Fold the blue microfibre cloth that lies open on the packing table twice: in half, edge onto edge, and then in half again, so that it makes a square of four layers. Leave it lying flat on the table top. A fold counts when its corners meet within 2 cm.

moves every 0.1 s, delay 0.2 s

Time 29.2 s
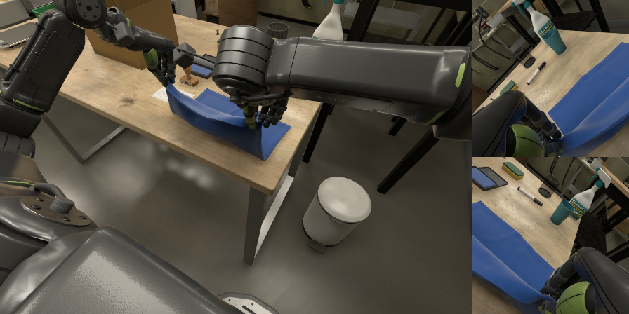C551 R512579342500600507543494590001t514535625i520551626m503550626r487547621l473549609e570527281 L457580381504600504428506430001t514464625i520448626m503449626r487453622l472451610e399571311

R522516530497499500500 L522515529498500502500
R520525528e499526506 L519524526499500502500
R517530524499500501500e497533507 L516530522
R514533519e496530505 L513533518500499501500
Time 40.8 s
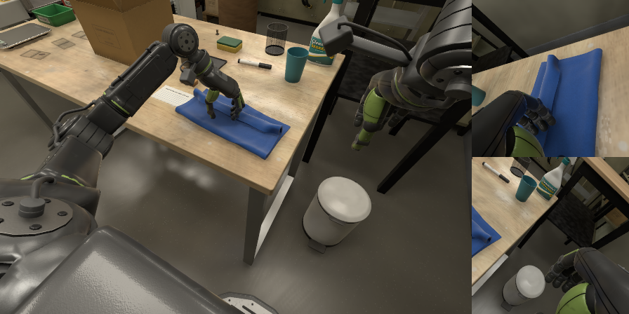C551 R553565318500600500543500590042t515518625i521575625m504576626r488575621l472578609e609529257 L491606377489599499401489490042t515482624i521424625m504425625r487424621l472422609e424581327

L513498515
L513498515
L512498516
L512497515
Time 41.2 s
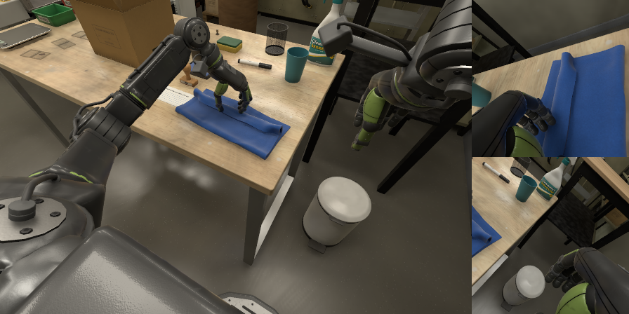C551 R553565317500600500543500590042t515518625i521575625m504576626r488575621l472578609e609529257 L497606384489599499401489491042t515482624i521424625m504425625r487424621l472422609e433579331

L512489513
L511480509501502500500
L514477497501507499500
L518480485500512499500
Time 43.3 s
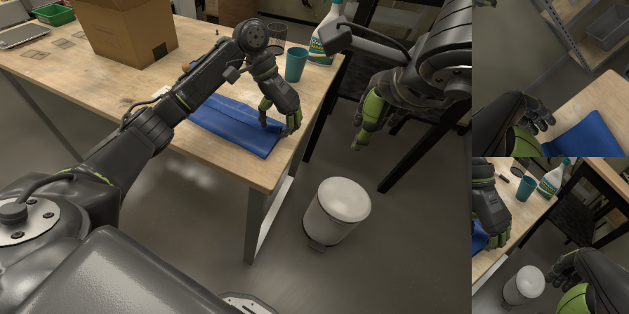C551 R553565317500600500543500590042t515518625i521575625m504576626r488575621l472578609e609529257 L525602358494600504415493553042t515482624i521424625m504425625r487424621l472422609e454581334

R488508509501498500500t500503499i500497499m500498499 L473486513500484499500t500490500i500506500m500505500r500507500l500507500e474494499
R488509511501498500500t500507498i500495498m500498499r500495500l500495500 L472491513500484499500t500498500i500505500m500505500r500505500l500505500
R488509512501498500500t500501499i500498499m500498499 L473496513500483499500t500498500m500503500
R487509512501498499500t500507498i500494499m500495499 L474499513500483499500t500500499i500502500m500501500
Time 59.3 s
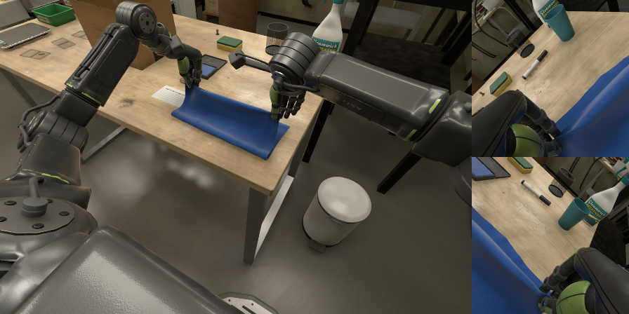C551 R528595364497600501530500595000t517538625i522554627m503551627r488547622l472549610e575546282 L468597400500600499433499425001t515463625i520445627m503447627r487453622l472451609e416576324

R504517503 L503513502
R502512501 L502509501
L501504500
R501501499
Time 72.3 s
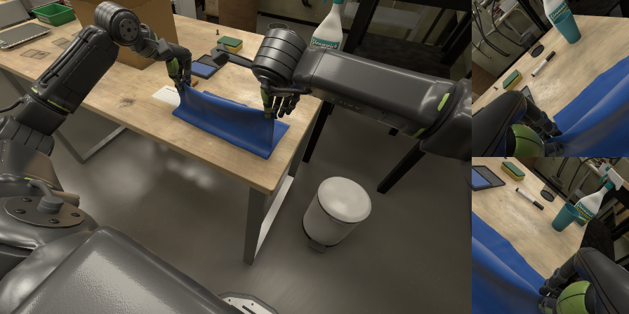C551 R521585355499600507537494593000t516537625i521553626m504551626r487547622l473549609e575539282 L462590390503600505439506421001t516465625i522449626m504449627r487453622l472451609e402571314

R487493478501500499500 L490495481501501498500e484496480
R487494477501500499500 L489496480501501499500e494519484
R494501489502499499500 L494501491502500499500e500521491
R507509508502499499500 L505507508502499499500
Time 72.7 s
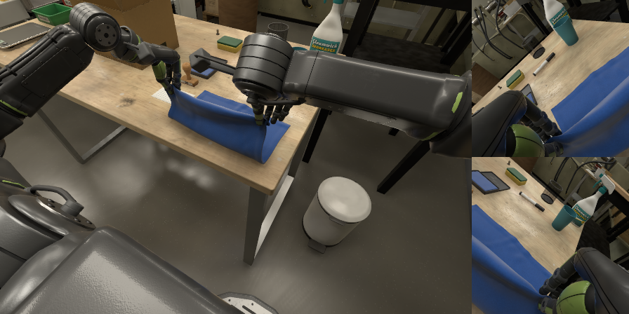C551 R515581345500599510537491592000t516537625i521553626m504551626r487547622l473549609e575536282 L458587382506600508439510421001t516465625i522448626m504449627r487453622l472451609e392564306

R516515522503500499500 L513511519502500498500
R519519527504500499500 L515513522503500498500
R518521526505500498500 L515514522505500497500
R517521524506500498500e502521501 L515514520506500496500
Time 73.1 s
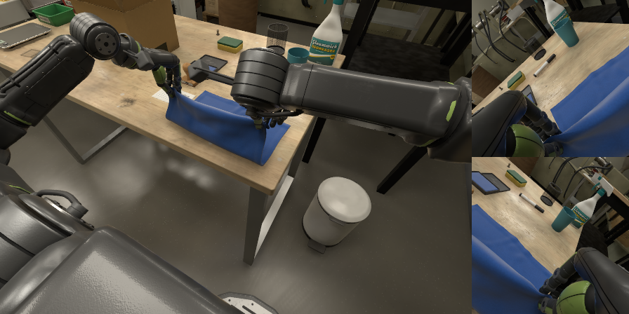C551 R516585347502599514536487592000t516537625i521553626m504551626r487547622l473549609e576538282 L459590384508599510439513422001t516465625i522448626m504449627r487453622l472451609e393567306

R516520522507500498500e501529502 L513514518505500496500
R515519521505500498500e499525501 L512512517504500496500e508510504
R512516518504500499500 L510509514504500497500e514518506
R509513512503500499500 L508507510
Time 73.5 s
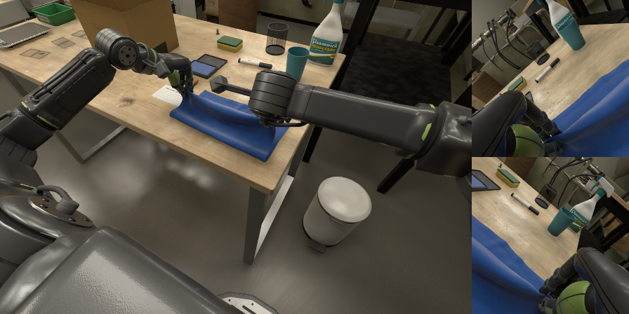C551 R524595359505598521536478591000t516537625i521553626m504551626r487547622l473549609e577547282 L465597393513598517440521423001t516464625i522448626m504449627r487453622l472451609e399574310

R505506506 L505504506
R502501501
L501499498501500500500
hold
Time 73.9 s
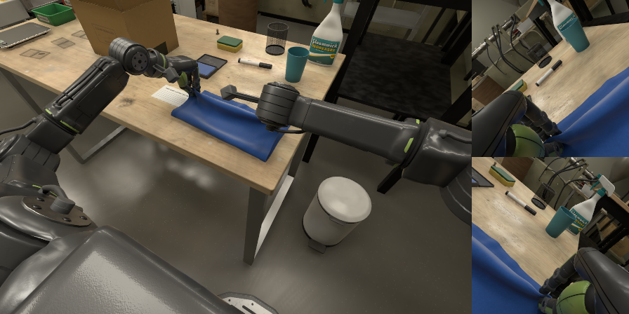C551 R528600365507597525535474590000t516537625i521553626m504551626r487547622l473549609e576551282 L468601399515597520441525424001t516464625i522448626m504449627r487453622l472451609e404580312

hold
R501499499
hold
hold
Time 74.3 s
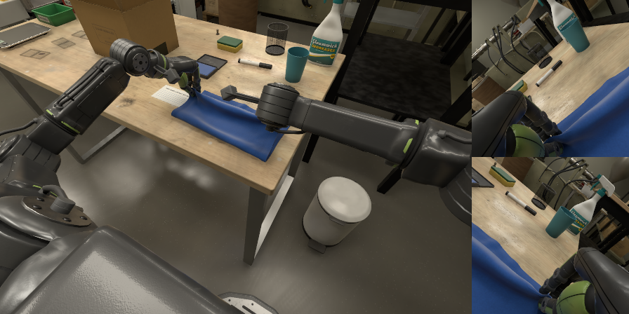C551 R528600365507597525535474590000t516537625i521553626m504551626r487547622l473549609e576551282 L468601399515597521441526424001t516464625i522448626m504449627r487453622l472451609e404580312

R501498498t501520493m500495497 L500497499t501480493
R500496498t500511496i499495498m500501499r499507501l498506501 L500495499t501489496i498503498m500500498r499493501l498494501
R500491499t500494499i500513501m500513500r499517501l497517501 L500491498t500505499i499488500m500488499r499483501l498484502
R500488499t500482499i500520499m500517499r499525500l499524500 L500488498t500516499i499480500m500474501r499472501l499477501
R500491498t500479499i500521498m500521499r500518500 L500491498t500519500i500479499m500479500r500481500l502479499
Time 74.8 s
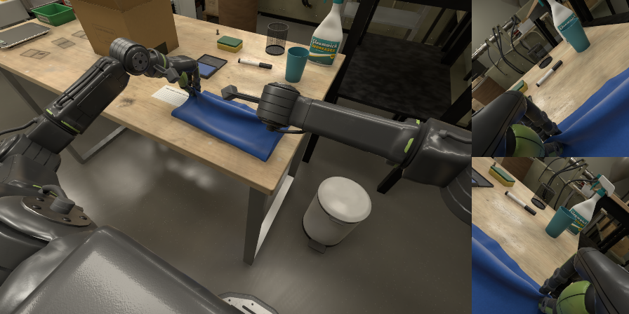C551 R528600365507597525535474590000t515538625i521554627m504552626r487548622l472550610e576551282 L468600399515597521441526424001t515464625i522447626m504448627r487452622l472450609e404580312

Rr501510499l501511499 L501496498m500487499r501491499
Rt500494500i500505499m500507500r501506499l502507499 Lt500506500i500494499r501496499l502493499
hold
hold
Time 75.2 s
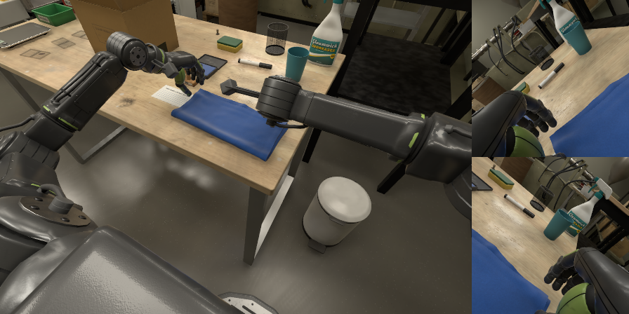C551 R528597365507597525535474590040t515519624i521575625m504574625r487572622l471574610e576549282 L468597399515597521441526424040t515480624i521426625m504425626r487427622l472425610e404578313

hold
R504487491 L506495494500504501500
R509476483498501501500 L512492490500509502500
R513469477497501501500 L518489486500513503500
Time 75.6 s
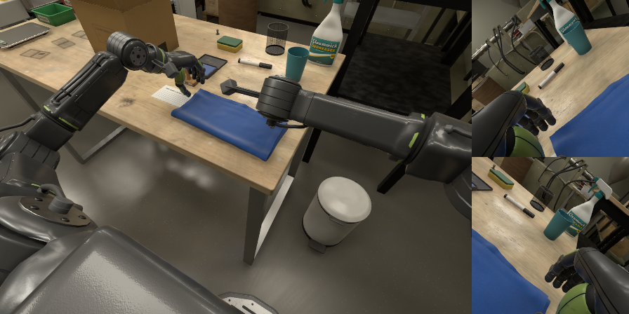C551 R528597365507597525535474590043t515518624i521576625m504575625r487576621l473578609e576549282 L468598399515597521441526424043t515482624i521424625m504424625r487425622l473422609e404578313

R514468474496501501500 L521490484499516504500
R513473475496501501500 L522493483499517505500
R511480477496501501500 L522497483500517504500
R511485478496501501500 L523498483500517504500
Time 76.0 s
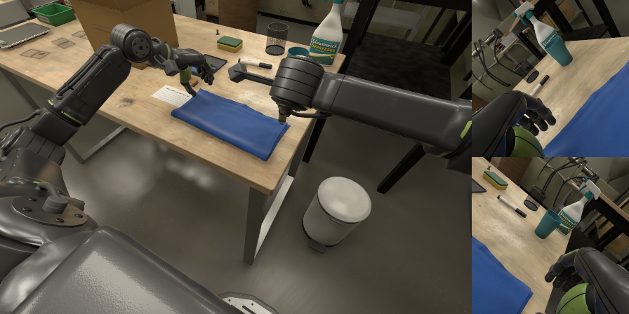C551 R533585357505597522537478590043t515518624i521576625m504575625r487576621l473578609e584542279 L475594394515597517426522436043t515482624i521424625m504424625r487424622l473422609e406578316

R511486478497500501500 L523499484499517504500
R511487478497500501500 L523499483499517504500
R511488479497501500500 L523499483499517504500
R510489481497501500500 L522499483500517505500
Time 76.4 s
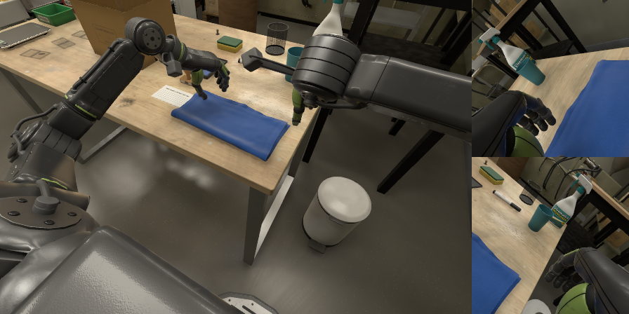C551 R537578347504599517538483591043t515518624i521576625m504575625r487576621l473578609e591537274 L485594387512598512411516457043t515482624i521424625m504424625r487424622l473422609e412579320

R510490481496501501500e510499493 L522499483500517505500
R510491481496501501500 L523499483499517504500
R509492482497500501500 L524500483499517504500
R509492482497500501500 L524500482499517504500
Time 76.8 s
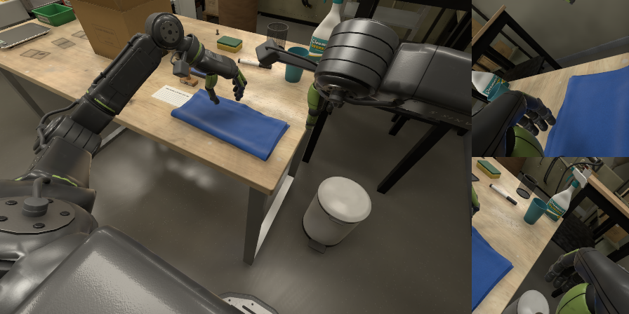C551 R542574339503599512540488591043t515518624i521576625m504575625r487576621l473578609e597535270 L495594380508599509402509482043t515482624i521424625m504424625r487424622l473422609e420579325

R509492482497501501500 L524500482499516504500
R509492482497501500500 L524500482500516504500
R509493482497501500500 L524501481500517505500
R509492482497501501500 L525501481499517505500
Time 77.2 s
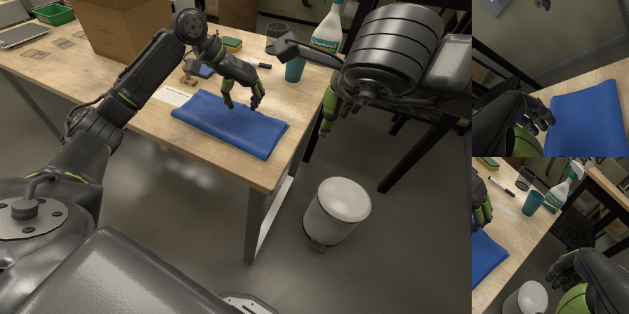C551 R545571331502600507541492591043t515518624i521576625m504575625r487576621l473578609e601534267 L505595372504600505400503508043t515482624i521424625m504424625r487424622l473422609e430579330

R509492482 L526501481499517504500
R509493483498500501500 L526506481500517504500
R508493484497500501500 L525512481500515504500
R507493487 L521513484500512503500
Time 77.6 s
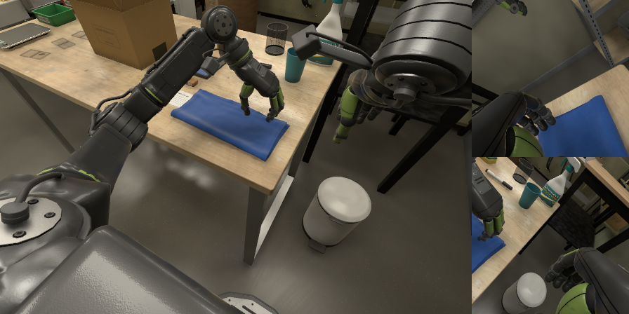C551 R549568323501600504542496591043t515518624i521576625m504575625r487576621l473578609e605532262 L516596364498600504406497534043t515482624i521424625m504424625r487424622l473422609e442578334

R504495490498500500500 L515511489499509502500
R502497494 L507506494500505501500
L502501497
hold
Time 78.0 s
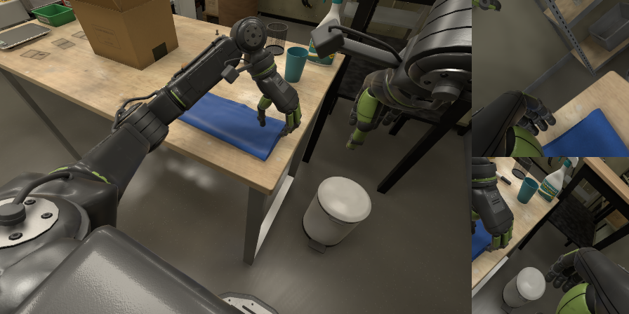C551 R552565318500600501542500591043t515518624i521576625m504575625r487576621l473578609e608531259 L525602358494600504415493551043t515482624i521424625m504424625r487424622l473422609e452579334

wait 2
L500499499
hold
R500500500 L500500499
hold
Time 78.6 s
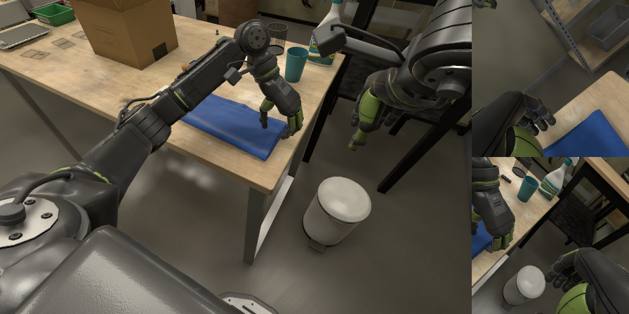C551 R552565318500600500542500591043t515518624i521576625m504575625r487576621l473578609e608531259 L526602358494600504415493553043t515482624i521424625m504424625r487424622l473422609e453580334

L500499499
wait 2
L499506500500497500500
L498514501500494500500
L498516500500495500500
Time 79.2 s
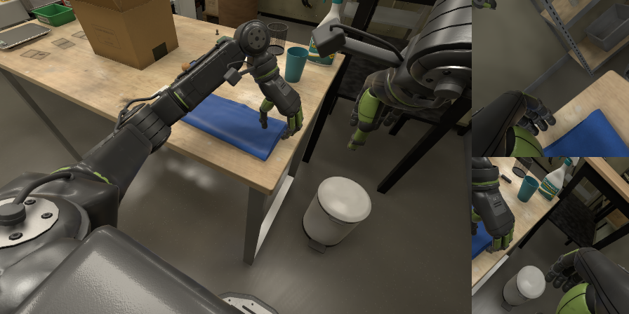C551 R552565318500600500542500591043t515518624i521576625m504575625r487576621l473578609e608531259 L526602358494600504415493552043t515482624i521424625m504424625r487424622l473422609e452580334

L499513499
L500510499
L501507499
L501504498
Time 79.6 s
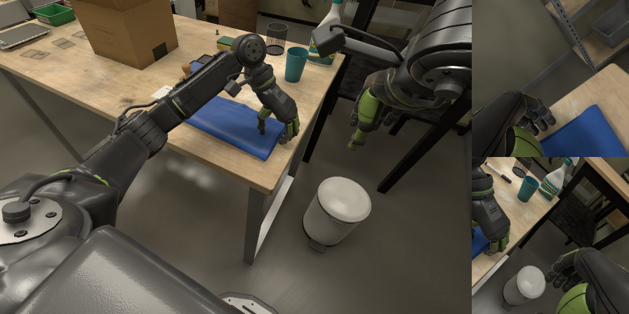C551 R552565318500600500542500591043t515518624i521576625m504575625r487576621l473578609e608531259 L525609358494600504412493547043t515482624i521424625m504424625r487424622l473422609e450583333

Lt499499500
hold
Lt499498500
Lt499494500i500504501m500505500r500506500l500503500
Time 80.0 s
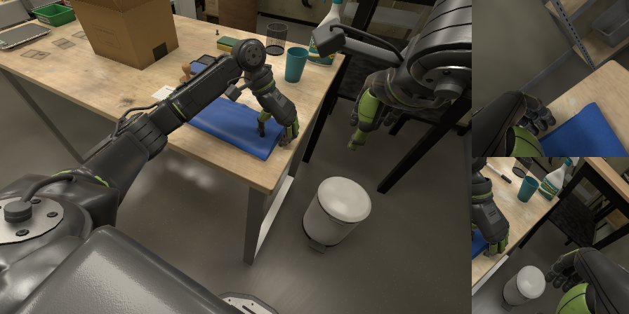C551 R552565318500600500542500591043t515518624i521576625m504575625r487576621l473578609e608531259 L525611358494600504412493547043t515483624i521425625m504424625r487424622l473422609e450584332

Lt500494500
Li500504500m500505500r500506500l500504500
Lt500495500i500507500m500505500r500506500l500504500
Lt500495500i500507500m500505500r500506500l500504500
Lt500494500i500506500m500505500r500506500l500504500
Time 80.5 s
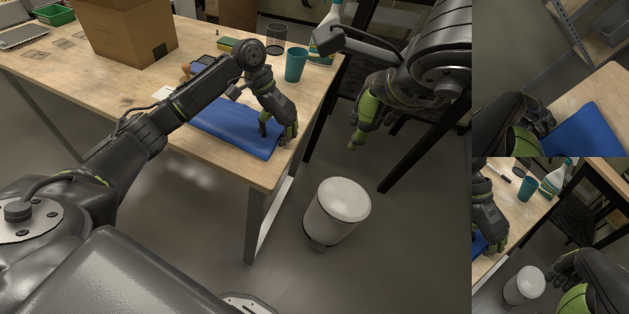C551 R552565318500600500542500591043t515518624i521576625m504575625r487576621l473578609e608531259 L525611358494600504412493547036t515479625i521428626m504430625r487431622l473426609e450584333

Lt500494500i500507500m500505500r500506500l500505500
Lt500493500i500507500m500505500r500506500l500505500
Lt500492500i500507500m500505500r500506500l500505500
Lt500497499i500508499m500506500r500506500l500506500
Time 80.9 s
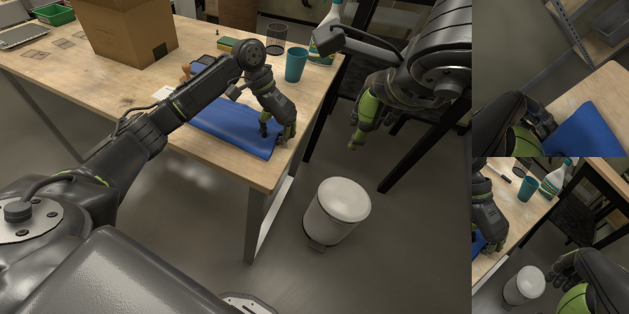C551 R552565318500600500542500591043t515518624i521576625m504575625r487576621l473578609e608531259 L525611358494600504412493547026t515477625i521435626m504436626r487439622l472432610e450584332

Li500508499m500506500r500506500l500506500
Li500507500m500506500r500506499l500506500
Li500505500m500506500r500506499l500506500
Li500506500m500506500r500506500l500506500
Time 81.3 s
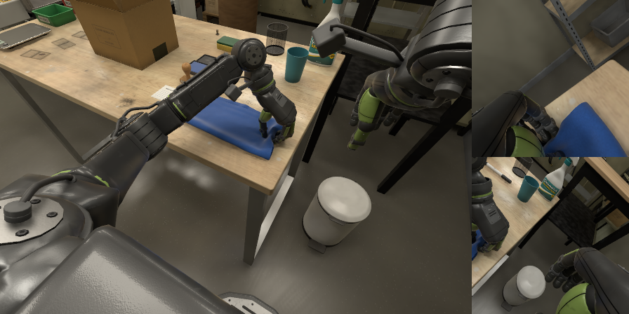C551 R552565318500600500542500591043t515518624i521576625m504575625r487576621l473578609e608531259 L525611358493600504412492547017t514476625i521445625m504443626r487446622l472439610e450584333

Li500507499m500506500l500506500
Lm500507499l500506500
Lt501491499i499503499m500502499l500506500
Lt501484497i499505498m501504498
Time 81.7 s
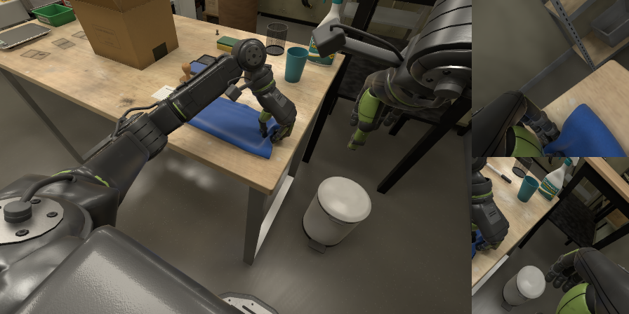C551 R552565318500600500542500591043t515518624i521576625m504575625r487576621l473578609e608531259 L525611358494600504412492547011t514476625i521450625m504449626r487452622l472446610e450584332

Lt502477495i499507497m501505497
hold
Lt502479494i499507497
Lt502479494m500506497
L500501499i499508496
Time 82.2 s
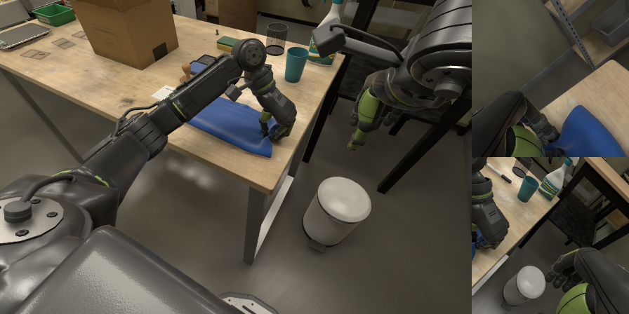C551 R552565318500600500542500591043t515518624i521576625m504575625r487576621l473578609e608531259 L525611358494600504412492547005t515472625i520453624m504451625r487453622l472451610e450584332

L498494500
L495485501499500499500
L491475504m501505498
L486468506500500498500
L481465509
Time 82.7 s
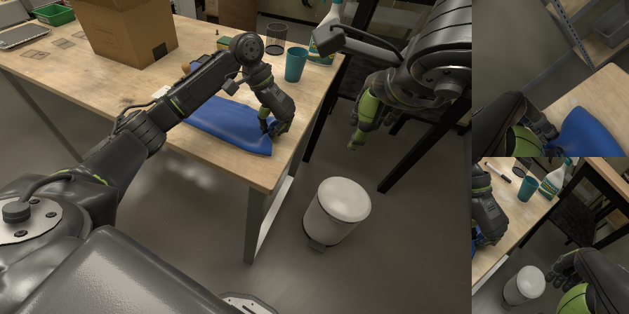C551 R552565318500600500542500591043t515518624i521576625m504575625r487576621l473578609e608531259 L523607359494600503412493547004t514470625i520451625m504452625r487453622l472451610e450582333

L478466511500500498500
L475469514500500497500
L472472515500501497500
L474478514500501497500
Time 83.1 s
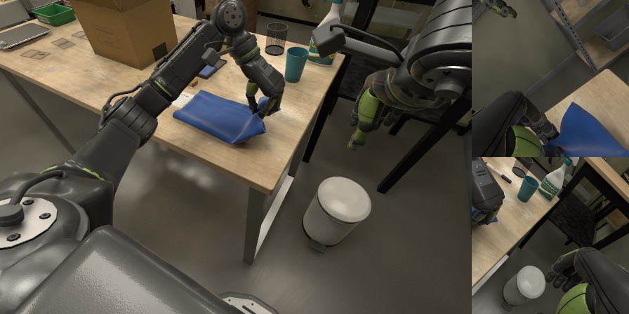C551 R552565318500600500542500591043t515518624i521576625m504575625r487576621l473578609e608531259 L515592364498600503412497547004t514470625i520451625m504451626r487453622l472451610e446576335

L479484511501500498500e487486502
L489491505
L497496501500500500500
R501499498
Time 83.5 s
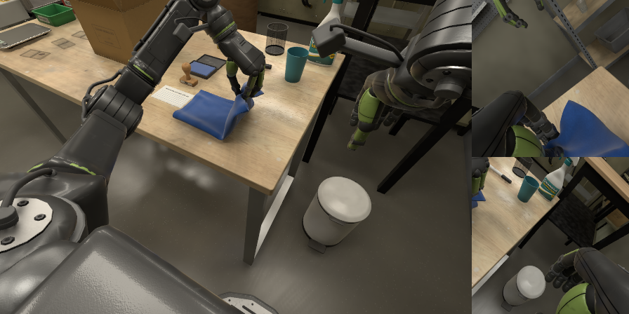C551 R552565318500600500542500591043t515518624i521576625m504575625r487576621l473578609e608531259 L505584370502600504412500547004t514470624i520451625m504451626r487453622l472451610e440570336

hold
hold
hold
hold
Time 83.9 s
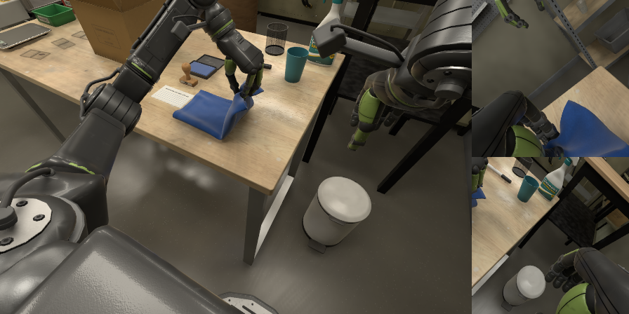C551 R552565318500600500542500591043t515518624i521576625m504575625r487576621l473578609e608531259 L505584370502600503412500548004t514470624i520451625m504451626r487453622l472451610e440570336

hold
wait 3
L484498508499500497500
L468499517498501494500
L461507522498501493500
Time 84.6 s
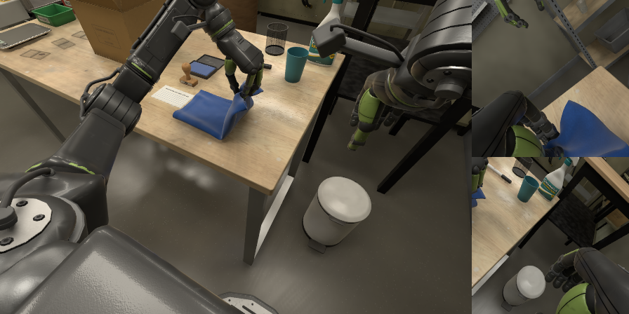C551 R552565318500600500542500591043t515518624i521576625m504575625r487576621l473578609e608531259 L505584370502600504412500548004t514470624i520451625m504451626r487453622l472451610e440570336

L461517523498501492500
L463525522497502491500
L466528519497501492500
L473525515498501494500
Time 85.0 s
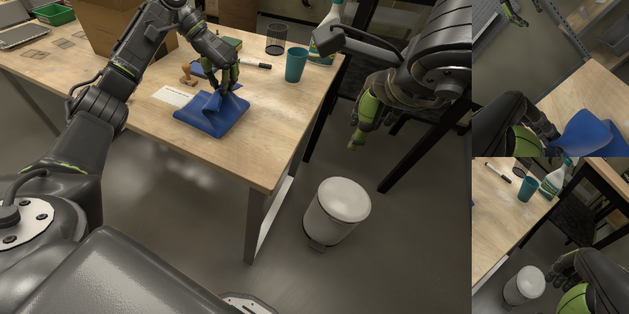C551 R552565318500600500542500591043t515518624i521576625m504575625r487576621l473578609e608531259 L489587380513599500413511548003t515469624i520451625m504451626r487453622l472451610e433570334

L479521512499501497500
L486515508500500499500
L491510504500500499500
L496504501
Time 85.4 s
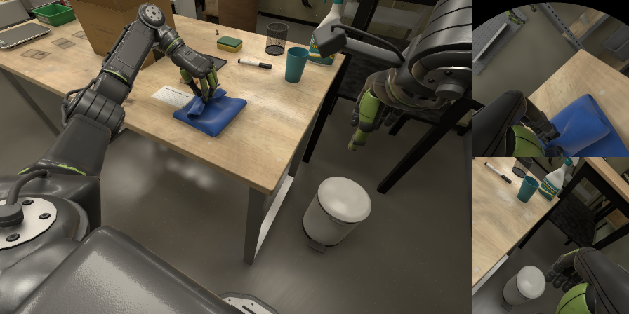C551 R552565318500600500542500591043t515518624i521576625m504575625r487576621l473578609e608531259 L477599387523597496416522549003t515469624i520450625m504451626r487453622l472451610e432571334

hold
L500498499501500501500
hold
hold
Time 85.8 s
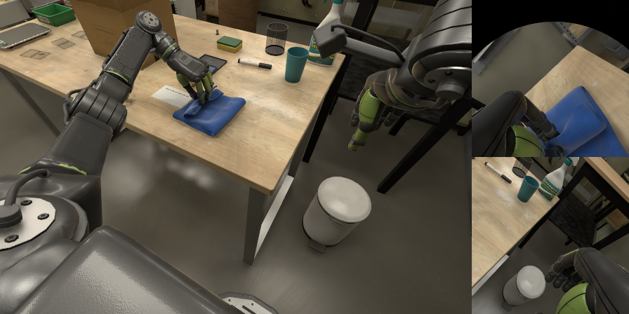C551 R552565318500600500542500591043t515518624i521576625m504575625r487576621l473578609e608531259 L474602388524597496416523549003t515469624i520450625m504451626r487453622l472451610e433570334

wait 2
Lt501491497i501501499m499497499r499491501l498493501
Lt501507500i502480502m499484500r499479502l497481502
Lt500518500i501472500m500469499r500471500l500468500
Lt500522500i500472499m501472499r500474499
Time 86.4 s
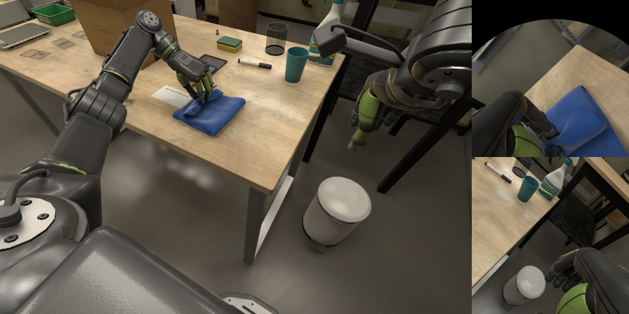C551 R552565318500600500542500591043t515518624i521576625m504575625r487576621l473578609e608531259 L474602389523597496416522549004t515469624i520450625m504450626r487451622l472450610e433570334

Lt500515500r501485498
Lt500506500r501492499l502493498
L501499498i500498500l501496499
hold
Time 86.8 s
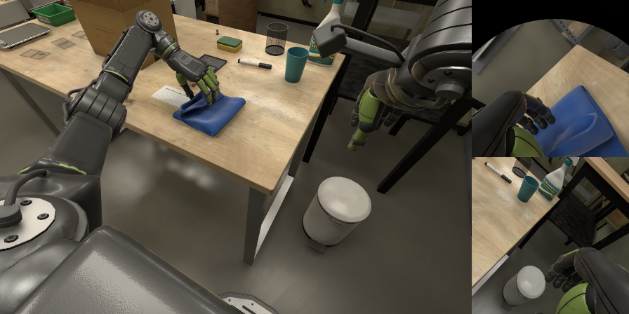C551 R552565318500600500542500591043t515518624i521576625m504575625r487576621l473578609e608531259 L474602389523597496416522549053t515488624i521420625m504419625r487420622l471419610e433570334

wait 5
L500498498
hold
hold
L501498498
hold
hold
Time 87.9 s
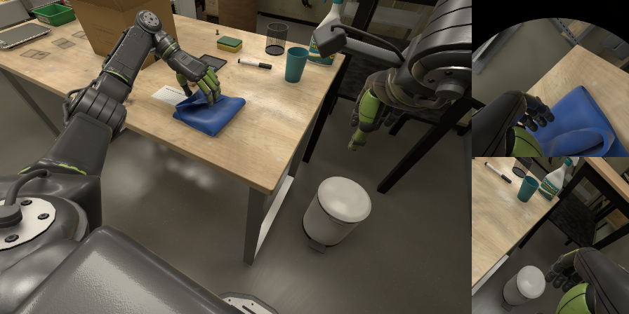C551 R552565318500600500542500591043t515518624i521576625m504575625r487576621l473578609e608531259 L474602389523597496416522549056t515489624i521418625m504418625r487417622l472415609e433570334

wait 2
L495491501
L491483503
L490473502500498500500
L492466500500494500500
